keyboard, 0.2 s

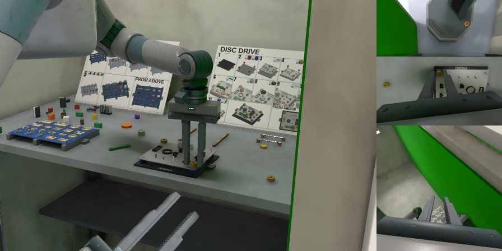R -8 343 619, 64 -46 61, 69 69 -21, 30. L 19 470 1119, 0 100 0, -96 0 28, 26. Base. Camera 512, 0 31 95, 100 -1 0

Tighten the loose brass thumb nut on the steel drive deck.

L> e14 x24
